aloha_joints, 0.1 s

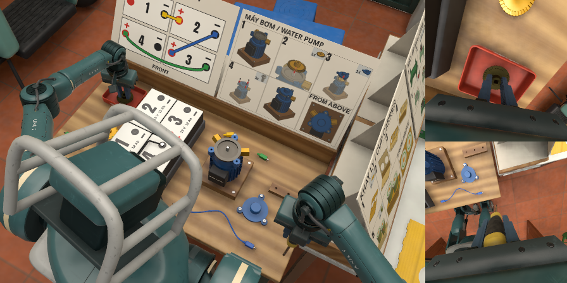R joints 109 80 -71 140 -58 110 -114, 244 -282 327, 0 0 -100, 0 -100 0, 29. L joints 69 46 -81 51 -97 76 -162, 558 428 27, 0 -1 -100, -21 98 -1, 19. Torso joints 354. Base. Camera -98 -231 1163, 48 22 -85, 47 -88 3
[1.206, 0.798, -1.415, 0.897, -1.695, 1.326, -2.836, 0.17, 1.908, 1.388, -1.246, 2.437, -1.005, 1.926, -1.981, 0.26, 0.354, 0.000, 0.000, 0.000]

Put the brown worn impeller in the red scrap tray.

[1.201, 0.794, -1.416, 0.889, -1.695, 1.320, -2.839, 0.00, 1.909, 1.388, -1.246, 2.437, -1.004, 1.927, -1.981, 0.00, 0.354, 0.000, 0.000, 0.000]
